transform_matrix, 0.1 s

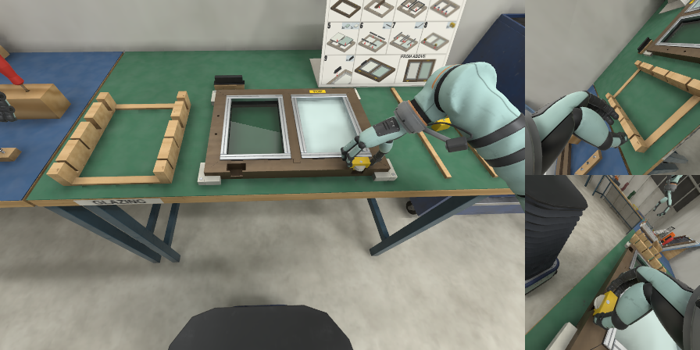R 476 -237 48, -1 1 -100, 0 100 1, 39, tips 13 11 104, 18 62 105, 3 63 105. L 443 402 204, 0 0 -100, -100 0 0, 24, tips 13 -21 105, 17 -58 105, 3 -58 105. Base. Camera 183 -2 431, 56 -2 -83, -3 -100 1
right matrix: -1.000 0.004 -0.006 0.476 0.004 1.000 0.007 -0.237 0.006 0.007 -1.000 0.048; gripper: 0.039; thumb: 0.013 0.011 0.104; index: 0.018 0.062 0.105; middle: 0.003 0.063 0.105
left matrix: -0.001 -1.000 0.000 0.443 -1.000 0.001 0.000 0.402 0.000 0.000 -1.000 0.204; gripper: 0.024; thumb: 0.013 -0.021 0.105; index: 0.017 -0.058 0.105; middle: 0.003 -0.058 0.105
base: 0.000 0.000 0.000

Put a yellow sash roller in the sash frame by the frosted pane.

right matrix: -1.000 0.005 -0.015 0.476 0.005 1.000 0.008 -0.236 0.015 0.008 -1.000 0.042; gripper: 0.024; thumb: 0.014 0.025 0.102; index: 0.018 0.054 0.104; middle: 0.003 0.059 0.104
left matrix: -0.001 -1.000 0.000 0.443 -1.000 0.001 -0.001 0.402 0.001 0.000 -1.000 0.204
